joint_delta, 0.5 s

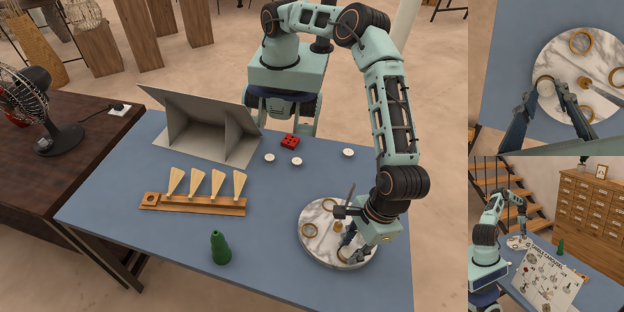R joints -46 72 -27 55 21 58 84, 593 336 57, 7 -11 -99, -85 -52 0, 36. Torso joints 430. Base. Camera 967 217 771, -62 -30 -73, -35 93 -9

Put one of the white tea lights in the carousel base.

R545494538502529497451490 B500500500
